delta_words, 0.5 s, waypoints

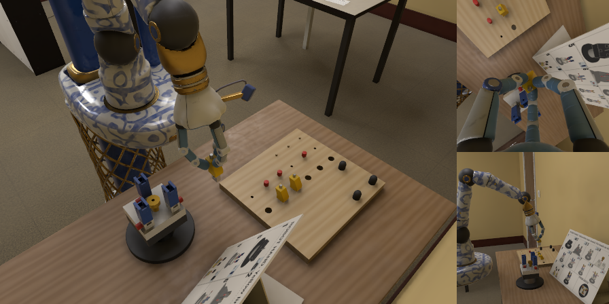R -36 469 445, 20 96 -22, -35 -14 -93, 13, tips 0 -18 146, 7 4 142, -15 8 146. Base. Camera 704, -1 71 71, 100 2 0

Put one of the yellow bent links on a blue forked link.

R left 128 up 20 near 40 tipaway 1 cw 3 tipright 1 close 13t500514493i496496497m512486491 B500500500
